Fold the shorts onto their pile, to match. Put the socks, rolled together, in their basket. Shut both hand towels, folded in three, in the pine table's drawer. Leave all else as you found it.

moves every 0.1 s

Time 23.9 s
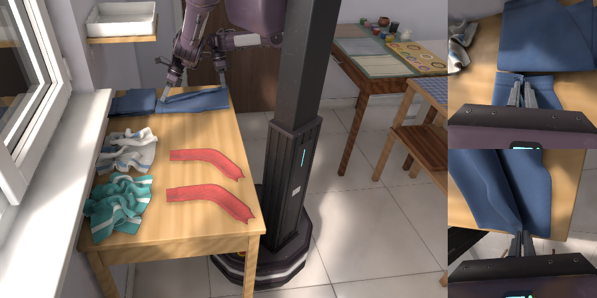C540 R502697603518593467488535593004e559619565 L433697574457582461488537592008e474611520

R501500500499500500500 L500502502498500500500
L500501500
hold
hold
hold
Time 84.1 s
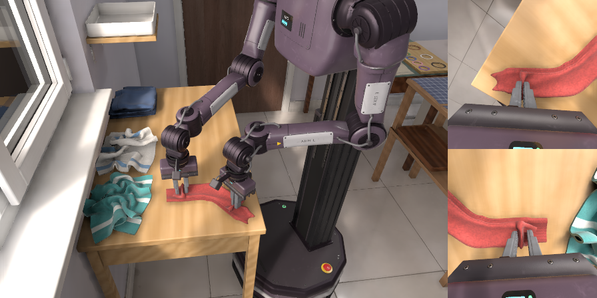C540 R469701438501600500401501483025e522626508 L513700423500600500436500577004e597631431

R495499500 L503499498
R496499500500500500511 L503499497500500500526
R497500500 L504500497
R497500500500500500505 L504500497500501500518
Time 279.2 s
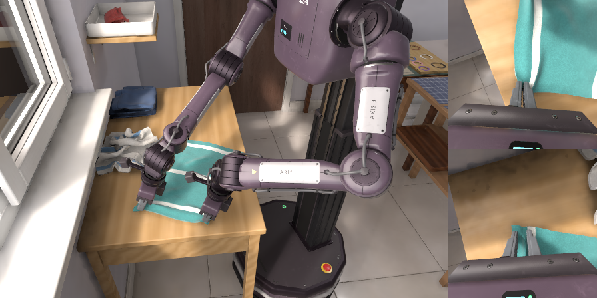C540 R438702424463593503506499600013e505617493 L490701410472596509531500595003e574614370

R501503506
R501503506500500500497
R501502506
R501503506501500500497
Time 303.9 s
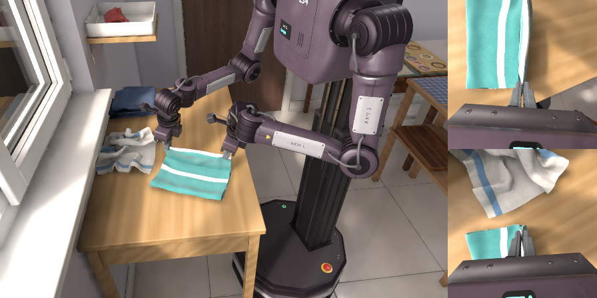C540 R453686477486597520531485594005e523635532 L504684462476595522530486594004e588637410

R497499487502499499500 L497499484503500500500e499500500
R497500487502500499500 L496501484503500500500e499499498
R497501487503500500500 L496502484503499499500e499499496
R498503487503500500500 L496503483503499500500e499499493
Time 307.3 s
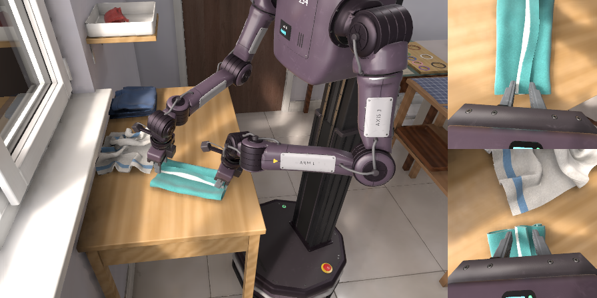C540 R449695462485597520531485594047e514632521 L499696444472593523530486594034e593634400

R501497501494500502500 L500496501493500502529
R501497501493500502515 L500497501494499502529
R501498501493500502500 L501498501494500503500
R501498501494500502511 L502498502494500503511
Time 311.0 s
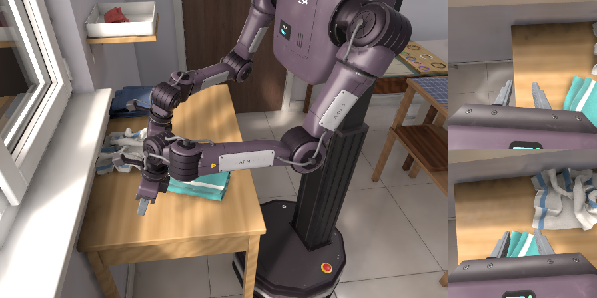C540 R441673454463593495488500599049e515633529 L448674398466594500502500600039e551628406

L501499500500500501495
hold
R501499500500501500505
L501499500500500500505
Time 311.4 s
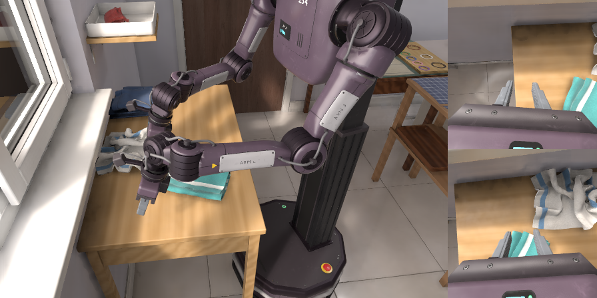C540 R441673454463593496488500599044e515633529 L448674398466594500502500600034e552628405

R501500501
hold
L501499501
B499497500
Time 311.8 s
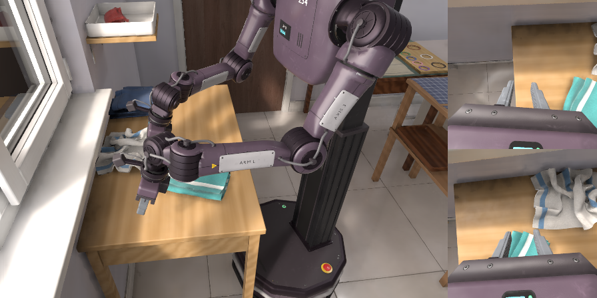C540 R441673454463593496488500599044e515633529 L448674398466594500502500600034e552628405

B497489500
B494478500
R500499504 B492467500
B489458500
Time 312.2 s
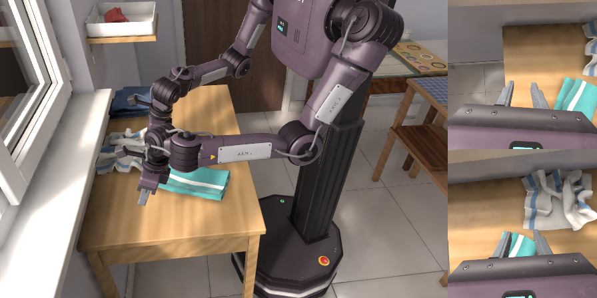C540 R440673465463593496488500599044e514633538 L447674409466594501502500600034e551628414

B487450500
B485445500
B485442500
B484440500
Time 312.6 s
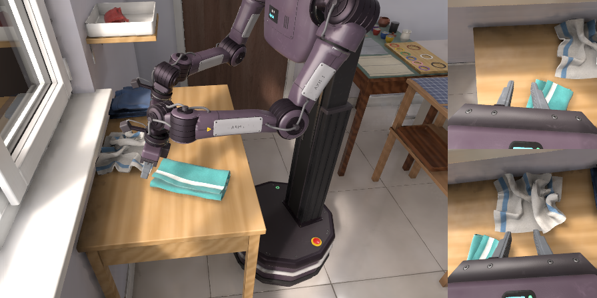C540 R437673491463593496488500599044e511633562 L444674435466594500502500600034e547628439

B484440500
B485444500
B487449500
B489456500
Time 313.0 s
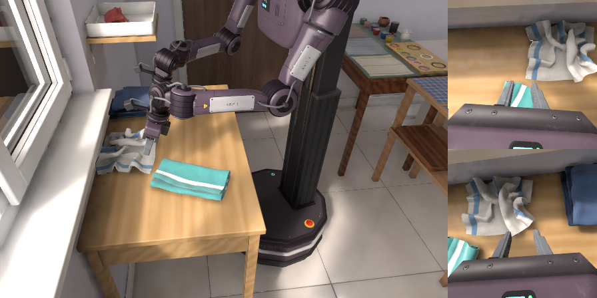C540 R433673517463593495488500599044e507633588 L440673461466594500502501600034e544628465

B491464500
B493475500
B496486500
hold
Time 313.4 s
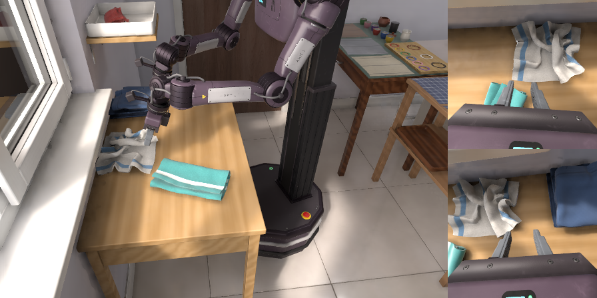C540 R432673527463593495488500599044e506633600 L439673471466594500502501600034e543628477

hold
hold
hold
hold
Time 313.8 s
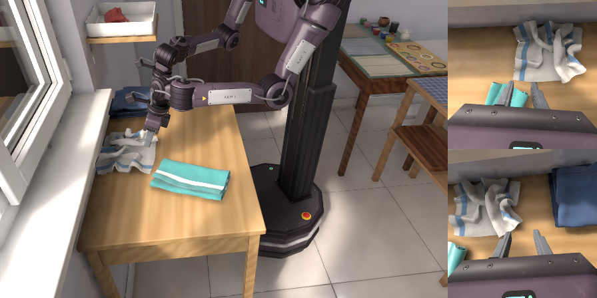C540 R432673525463593496488500599044e506633600 L439674469466594500502500600034e543628477

hold
hold
hold
hold
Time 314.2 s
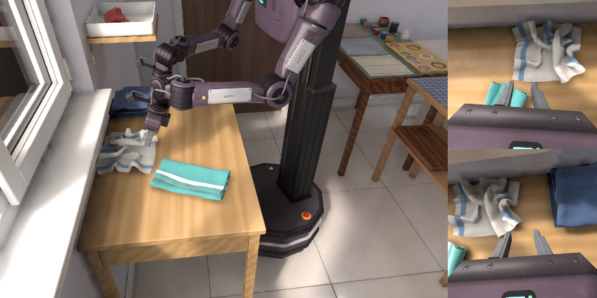C540 R432673526463593496488500599044e506633600 L439674470466594500502500600034e543628477

hold
L499505499
L496512498500501499500
L493517497
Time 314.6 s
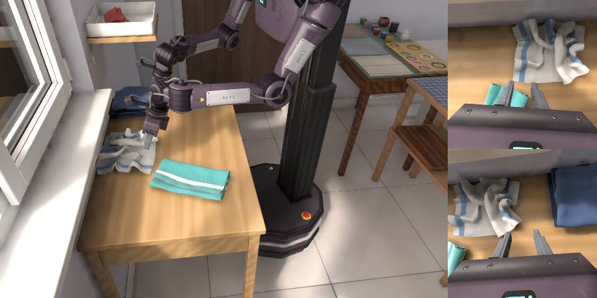C540 R432673526463593496488500599044e506633600 L438677469467594501503500600034e542627476

L492520498500501499500
L493521498500501498500
L493520497500502498500
L493520498
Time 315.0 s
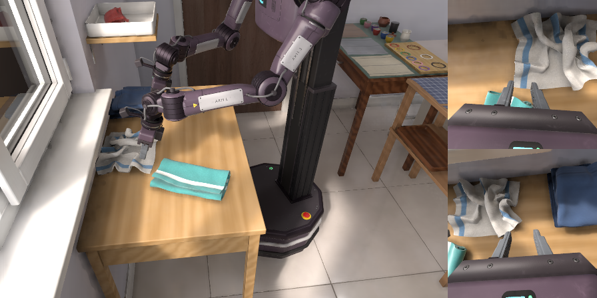C540 R432673526463593496488500599044e506633600 L434687468469595502505500600034e537624473

L493521498
L494521499
L495520499
L497518500
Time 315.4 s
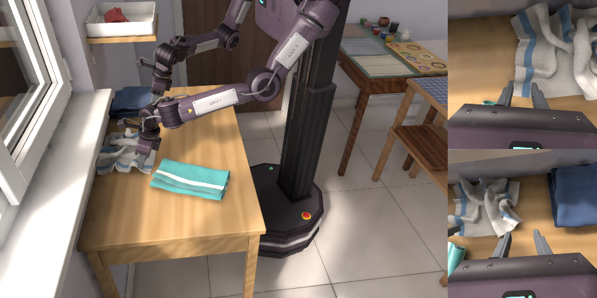C540 R432673526463593496488500599044e506633600 L431697467469595502505500600034e533620473

L499514501
L501509501
L501505501
L501502501
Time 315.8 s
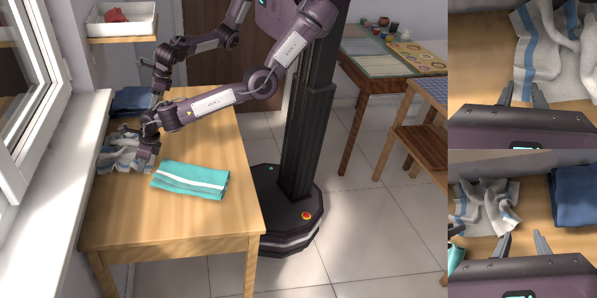C540 R432673526463593496488500599044e506633600 L430701467469595502505500600034e531619474

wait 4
L502499500
L503498500
hold
hold
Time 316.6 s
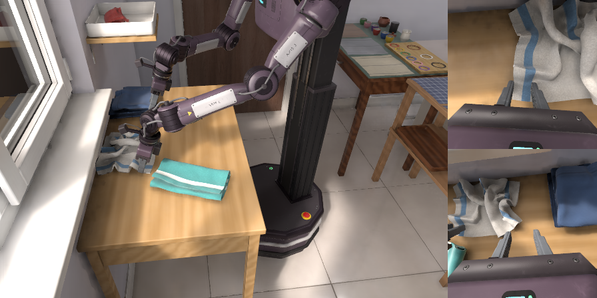C540 R432673526463593496488500599044e506633600 L430701467469595502505500600034e531619473

L501499500
hold
L501499501
L501501501
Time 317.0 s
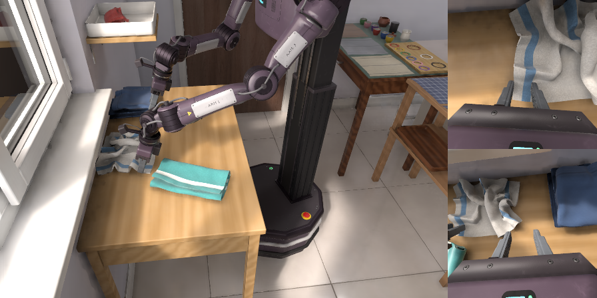C540 R432673526463593496488500599044e506633600 L430701467469595502505500600034e531619473

L501502501
L500501500
L500501500
L501502501
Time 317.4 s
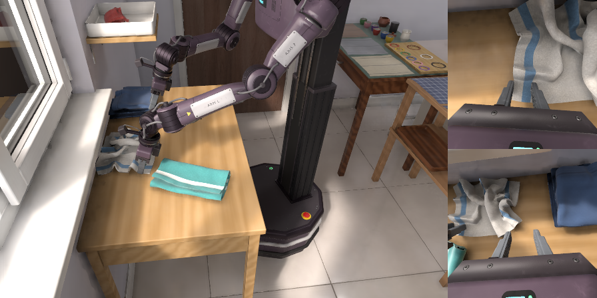C540 R432673526463593496488500599044e506633600 L430702467469595502505500600034e530619474

hold
L501501501
L501502501500500500496
L501502502
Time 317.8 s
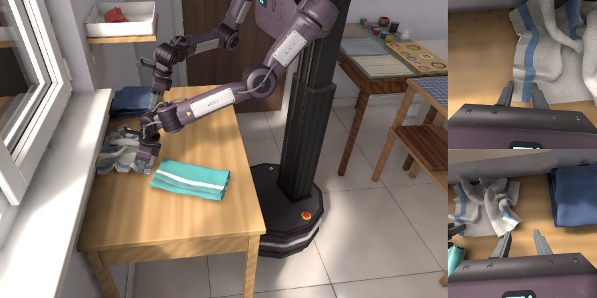C540 R432673526463593496488500599044e506633600 L430702467469595502505500600034e529618474

L502501503500500500490
L502502503
L502502503500500499497
hold
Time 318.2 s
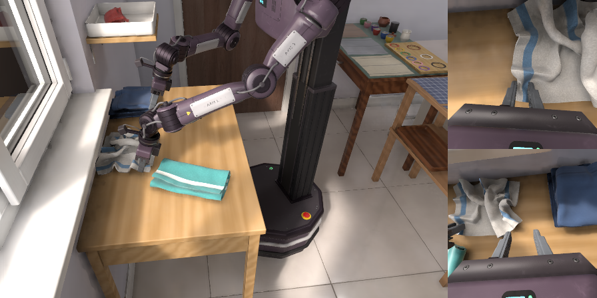C540 R432673526463593496488500599044e506633600 L430702468469595502505500600021e529618474

L502502503500500500496
L502502504
L503502504500500500496
L503502504
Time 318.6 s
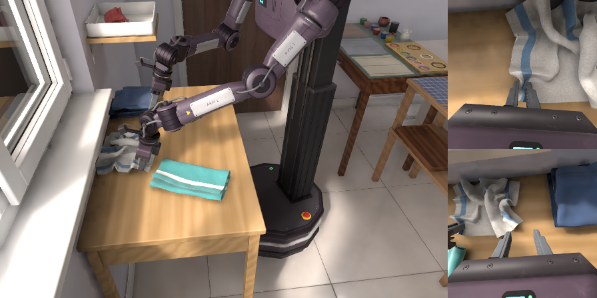C540 R432673526463593496488500599044e506633600 L430702469469595502505500600013e529619475

L503502503500500500496
L502503503
L502503503500500500497
L503502504
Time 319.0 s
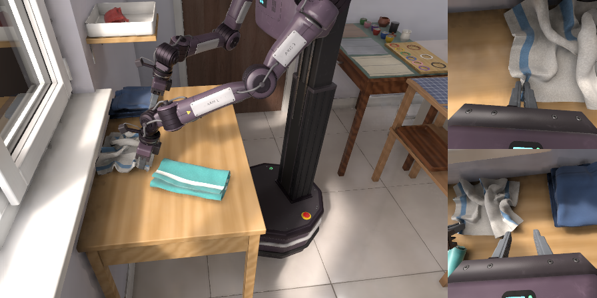C540 R432673526463593496488500599044e506633600 L429702469469595502505500600005e530619475

L503502503
L503503503
hold
L503503503500500499490
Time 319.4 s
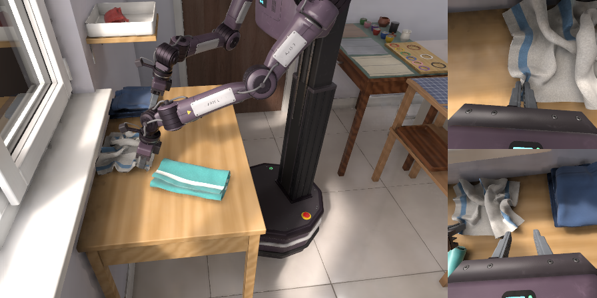C540 R432673526463593496488500599044e506633600 L430702470469595501505500600004e530619475

hold
hold
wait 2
L502496500
L502492498
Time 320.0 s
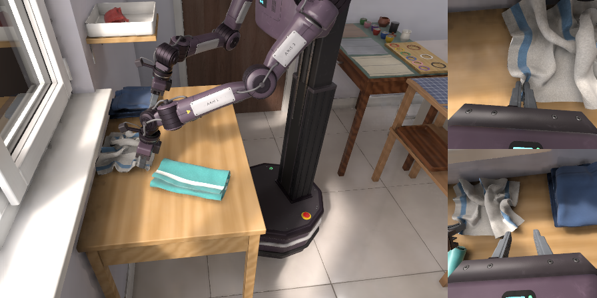C540 R432673526463593496488500599044e506633600 L430702470469595501505500600004e530619475

L501487496
L500484494
L501484491501499501500
L501486488501498502500
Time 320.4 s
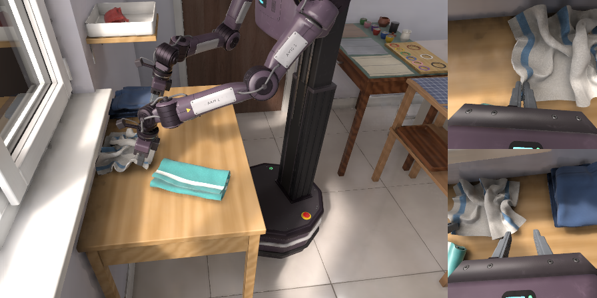C540 R432673526463593496488500599044e506633600 L429696467469595502505500600004e531620473

L502488485500497502500
L501489484500497502500
L502491482500497502500
L502492482500497502500
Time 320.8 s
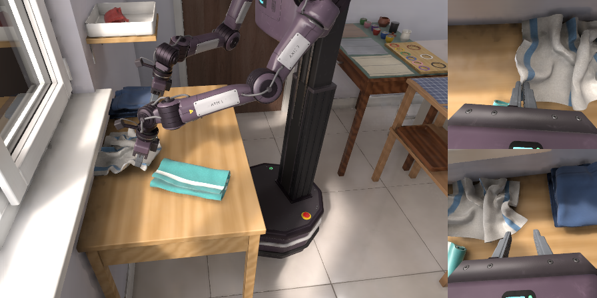C540 R432673526463593496488500599044e506633600 L430692460466594501500500600004e534620470

L503494483500497502500
L502495483500498502500
L502496482499498502500
L502496482499497502500
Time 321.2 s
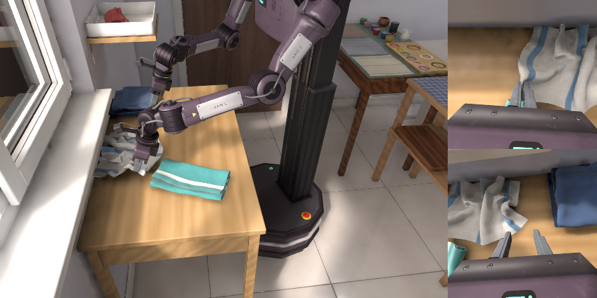C540 R432673526463593496488500599044e506633600 L430690452463593499497500600004e535620467

L502497483500497502500
L502497482500497502500
L503498481500497502500
L504499482500498502500
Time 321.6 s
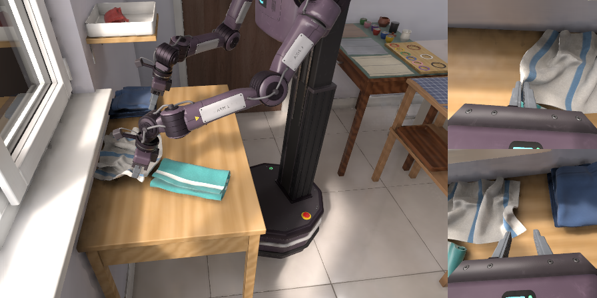C540 R432673526463593496488500599044e506633600 L431689443461592498493500600004e536619465

L503499486500498501500
L502498491500498501500
L502498497
L502499500
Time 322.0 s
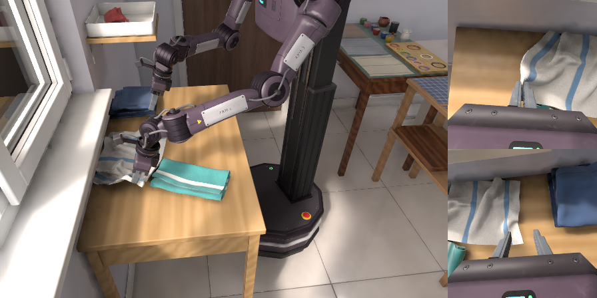C540 R432673526463593496488500599044e506633600 L432689439460591497491499600004e537619463

hold
hold
R504504498500500499503
R507510495500500498496
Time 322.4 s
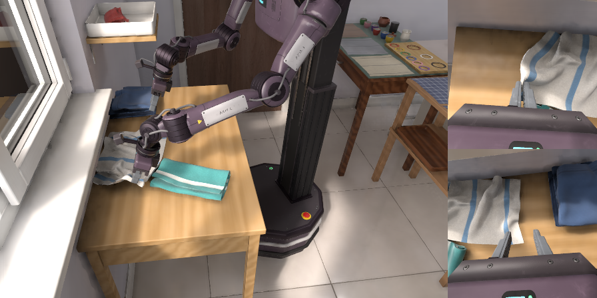C540 R433675525464593496488500599044e506633600 L432689439460591497491499600004e537619463

R509516493500500497500
R509519492500499497493
R509520492500499497500
R508520493500500497489
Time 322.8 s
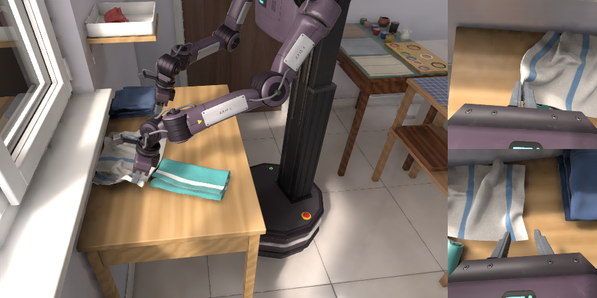C540 R437684521469595496488500599047e507633598 L432689439460591497491499600004e537619463

R507521495500500497500 L501498501
R506522496500500496488
R505522497500500496500
R505522499500500497500
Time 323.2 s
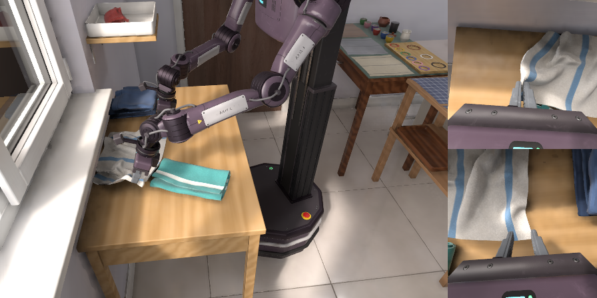C540 R439694519474597497488500599034e507633594 L432689439460591497491499600004e537619463

R504521501500500498500
R502517502
R501511501500500499500
R501506501
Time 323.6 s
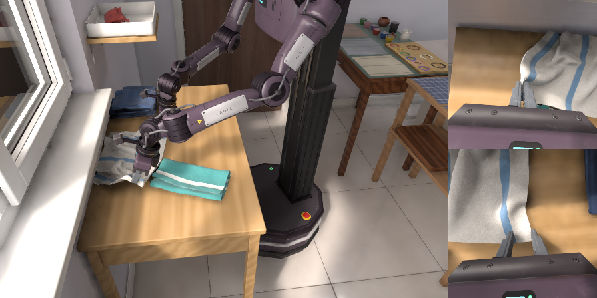C540 R440701519476597497488500599034e506633593 L432689439460591497491499600004e537619463

R500502501
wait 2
R501499501
hold
R501501501
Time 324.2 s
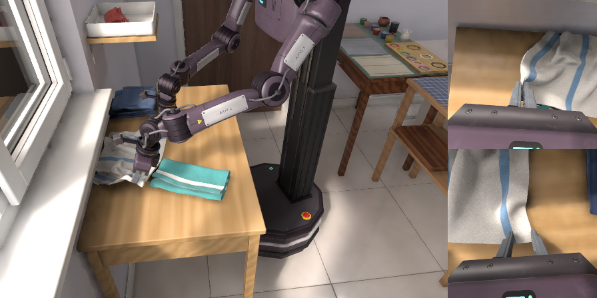C540 R440701519476597497488500599034e506633593 L432689439460591497491499600004e537619463

R500502501
R500502501
R500502500
R500502500
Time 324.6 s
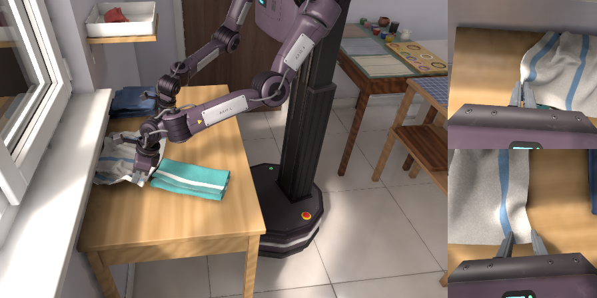C540 R439702519476597497488500599034e506633593 L432689439460591497491499600004e537619463

R500502501
hold
R500502501500500500495
hold
R500502500500500500490
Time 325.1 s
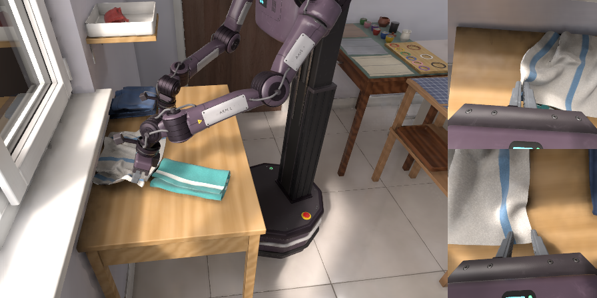C540 R439703519476597497488500599033e506633592 L432689439459591497491499600004e537619463

R500502499
R501503499500500500495
hold
R502502499500500500495
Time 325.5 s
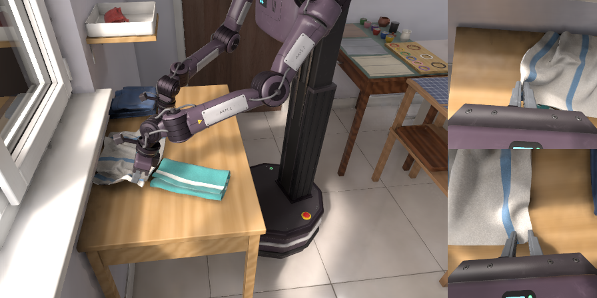C540 R439703518476597496488501599017e506632592 L432689439459591497491499600004e537619463

hold
R502503499500500500496
R502503499
R502503499500500500496
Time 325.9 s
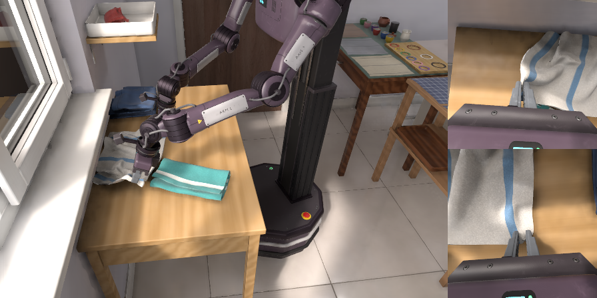C540 R439702517476597496488501599010e505632591 L432689439459591497491499600004e537619463

R502503499
R501503500501500500497
R502503500
R502503500
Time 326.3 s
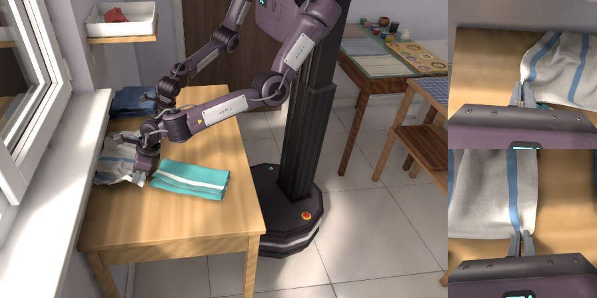C540 R439702516475597497488500599005e505632591 L432689439460591497491499600004e537619463

R502503500500500499500
R501503500
R501503500
hold
hold
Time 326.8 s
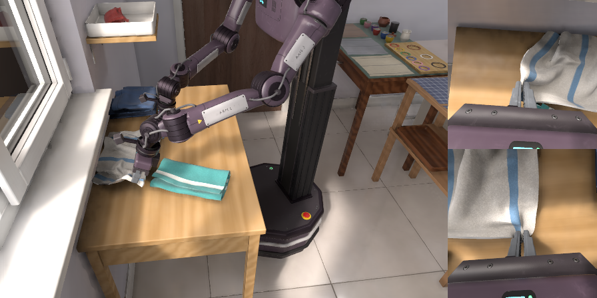C540 R440702516476597497488500599005e505632590 L432689439460591497491499600004e537619463

R502502501
hold
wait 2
R502494499500500501500 L502493501499501501500
R503485498500501503500 L502487502
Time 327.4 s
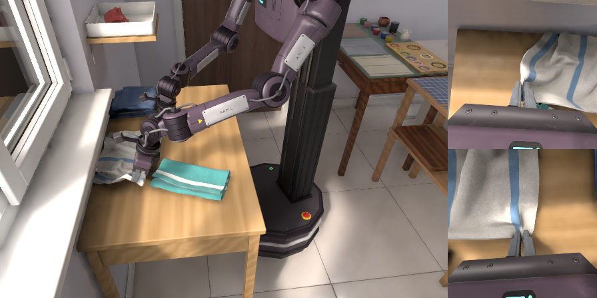C540 R440700515474597497488500599005e505632590 L432687439459591497492500600004e537619463

R504476498499502505500 L504482502500502502500
R506471498499502506500 L505478503500503502500
R506469499499502506500 L504476504500503502500
R504469500500502506500 L502476506500503502500
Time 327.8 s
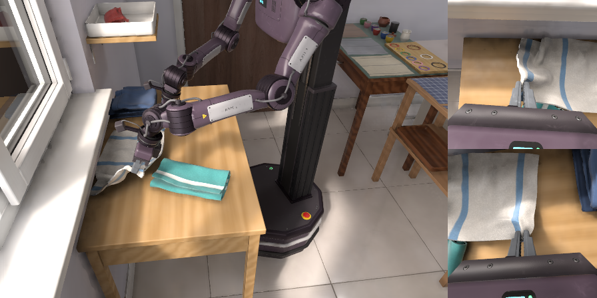C540 R442688514466594497491500600005e505633595 L433678440456590499496500600004e541621463

R504469502500503506500 L501475506500503503500
R504468503500503507500 L501474506500504504500
R504468505500503507500 L502475507500504504500
R504467507500504506500 L502475508500504504500
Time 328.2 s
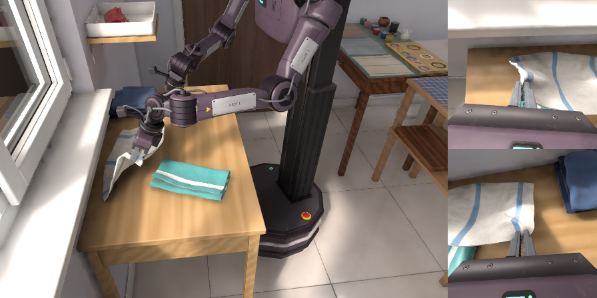C540 R443674516456590498496500600005e502631600 L433667442451587501502500600004e542622463

R504467508500504506500 L502474510501504504500
R503468509500504507500 L501474510501505504500
R504470511500504507500 L501475510500505504500
R505471511500504507500 L501475512500504504500
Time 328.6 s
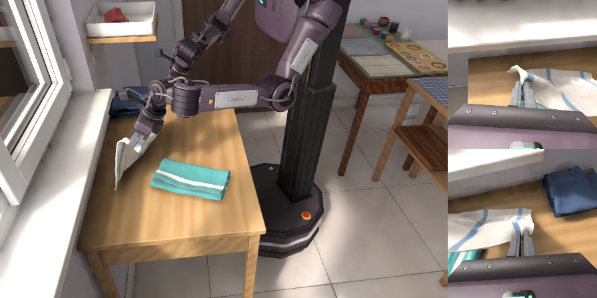C540 R445660520447585501502500600005e496628606 L434656446446584505508500600004e542623465

R505474512501504506500 L501476514501504504500
R504475513501504506500 L500477515501505504500
R504474515501504506500 L498477518500505504500
R504474519501504506500 L497477521500504504500
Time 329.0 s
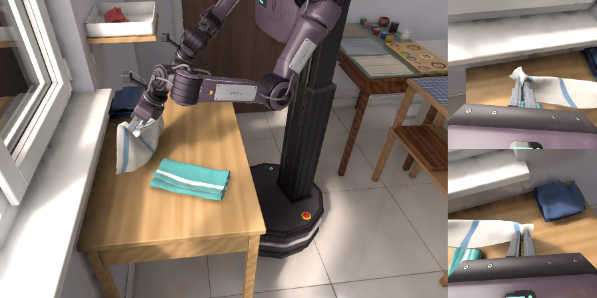C540 R447648525440579505507500600005e490623611 L433646454441580509515500599004e541623467

R504476524501505506500 L496477525501504504500
R504477528501505507500 L496478529501504504500
R505479530501505506500e495490521 L496480530501504504500
R506480530501505506500e498491521 L497483531501505504500
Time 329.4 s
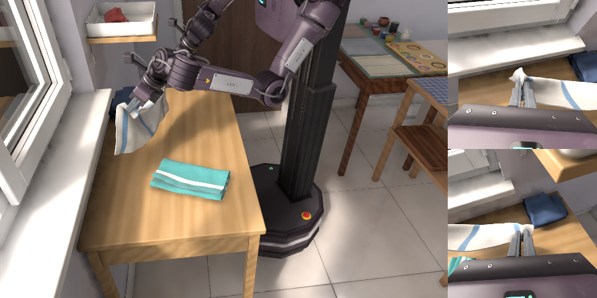C540 R448639538433573510515500599005e486618619 L430637466437576514520499598004e538624472

R505485529501504505500e498489521 L497487531501504503500
R503490528501504505500e499488522 L498491531500504503500
R501493528501504503500e502490522 L498493530500503502500
R501495528501503502500e505491523 L498494529501503502500
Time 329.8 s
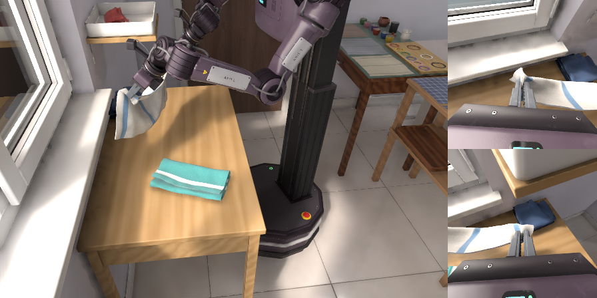C540 R449635550429569515520500598005e486613630 L429633479435574517525500597004e537625477

R501495528500502502500 L498496529501503502500
R501495529500502501500 L497497530
R501495530501503501500 L497497531500502502500
R501496530501503502500 L498497532500503502500
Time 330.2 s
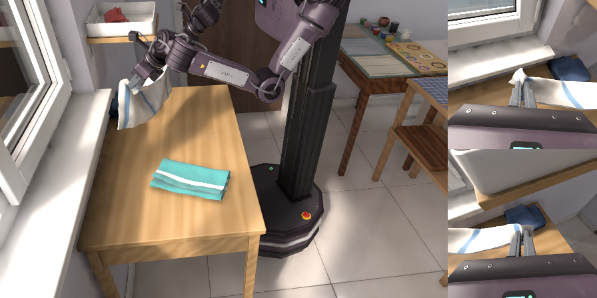C540 R449633563428567517523500597005e489607642 L427633493434572520528500596004e537626481

R501498530501503502500 L498498531501502502500
R501499530 L498498530501502501500
R500498524500502501500 L499498524501502501500
R500497517 L499498517
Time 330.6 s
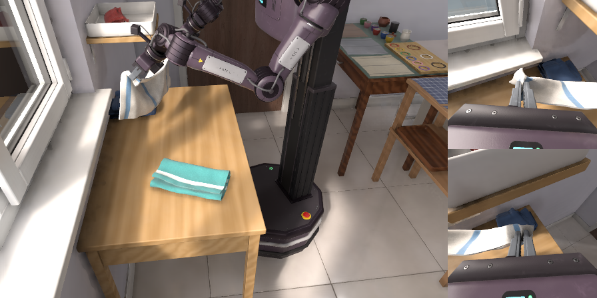C540 R448632575428566520526500596005e494599654 L425632505433571522531499595004e537627484

R501498508501501501500 L500500508500501501500
hold
hold
hold
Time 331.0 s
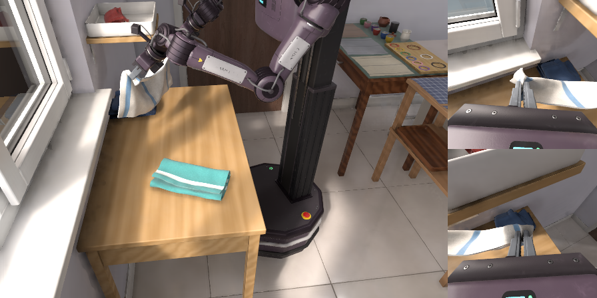C540 R448632577427566521527500596005e495597655 L425632506433571522531500595004e537627484

hold
hold
hold
R502499499
